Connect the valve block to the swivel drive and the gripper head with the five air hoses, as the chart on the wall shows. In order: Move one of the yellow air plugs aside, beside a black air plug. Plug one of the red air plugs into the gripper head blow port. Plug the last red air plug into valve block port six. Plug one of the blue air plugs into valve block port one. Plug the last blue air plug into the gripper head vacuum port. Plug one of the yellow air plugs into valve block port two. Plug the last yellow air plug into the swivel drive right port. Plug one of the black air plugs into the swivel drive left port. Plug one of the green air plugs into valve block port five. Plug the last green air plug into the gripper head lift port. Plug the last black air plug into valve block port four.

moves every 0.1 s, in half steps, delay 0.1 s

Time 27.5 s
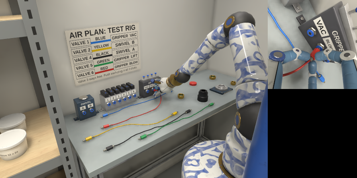C524 R524620507457562566554458573011t500487633i512507632m488507633e588522423

R495500507t500510492i486492488m515491487
R493500511t500515487i481489481m521488479
R490500513t500517487i481489483m523488478
R487498519i483490486m524487477
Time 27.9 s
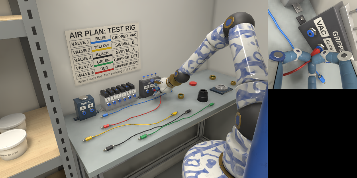C524 R524620508457562566554459574002t500488631i502501623m489506632e587522424

R484496519t500516489i494496499m522487480
R484496519t500515490i497498501m521487482
R489494512503500500500t500513491i499499502m519488484
R495494507t500512493i501500504m517490487
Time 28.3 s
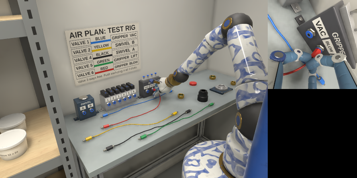C524 R523621509458562566554459574003t500489631i495498620m490506632e586523425

R500494497t500510494i503501505m515491489
R503496495t500509495i504502506m513492491
R503496495t500507496i505502506m511493492
Rt500504499i508504508m507495496
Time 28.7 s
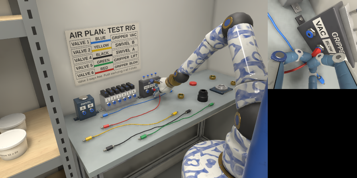C524 R524620508458562566554458573001t500490632i497499623m490507634e587522424

Rt500502499i509504508m505495497
hold
R500500500t500503498i506502507m506495496
Ri506502506m505495496
Rt500500498i509504506m501497496
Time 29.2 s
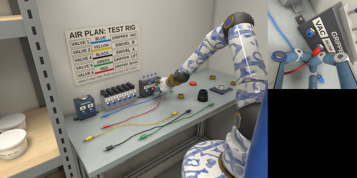C524 R524620508458561567554458573000t500489634i500501626m490508635e587522424

Rt500493499i516508507m495501498
Rt500488500i519510507m490504498
Rt500489500i516509504m490505499
hold
